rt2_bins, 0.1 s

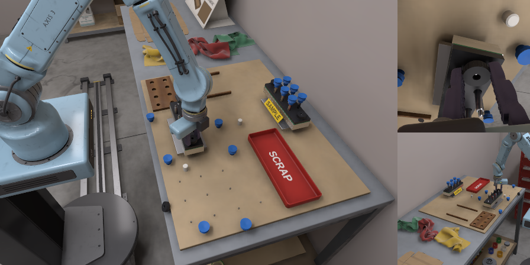R 497 -92 95, 0 0 -100, -89 -45 0, 27. Base. Camera 368 -617 683, 18 66 -73, 96 -27 -2

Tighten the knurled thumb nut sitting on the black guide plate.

0 129 126 128 128 128 84 194 128 128 128
